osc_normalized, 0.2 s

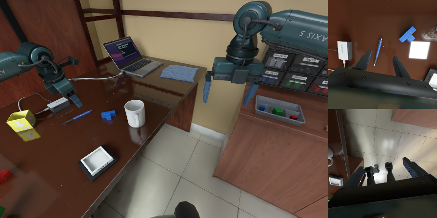R 490 -128 197, 0 0 -100, 0 -100 0, 110. L 537 440 111, 29 2 -96, -53 -83 -18, 61. Base. Camera 115 12 440, 78 11 -62, 14 -99 0

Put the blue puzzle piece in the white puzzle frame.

[0.000, 0.000, 0.000, 0.000, 0.000, 0.000, -1.00, 0.049, -0.212, -0.008, 0.035, 0.114, -0.250, -0.11, 0.000, 0.000, 0.000]
